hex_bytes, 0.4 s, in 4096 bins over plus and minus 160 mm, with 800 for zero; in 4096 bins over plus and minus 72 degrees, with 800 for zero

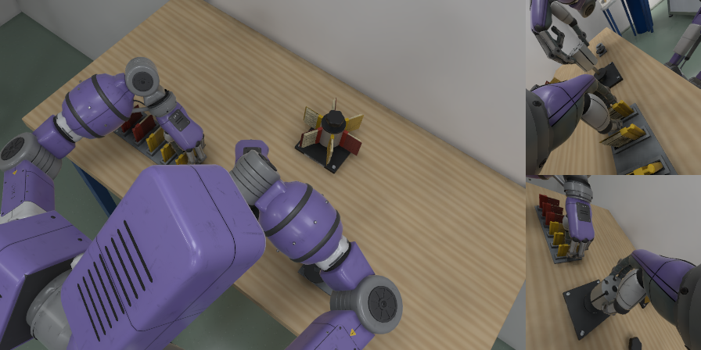R -6 867 463, 2 100 1, 0 -1 100, 51, tips 15 13 124, 24 78 125, 6 80 126, -10 43 56. L -149 957 561, 0 100 0, -80 0 60, 22, tips 15 -28 124, 24 -66 125, 6 -65 125, -10 -40 66. Base. Camera 1852, 3 88 47, 100 -3 0

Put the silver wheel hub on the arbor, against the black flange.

8097FE9BF8008008009F2800800800800800800800800800800800800800800800800800800C64800800800800800800800800800800800800800800800
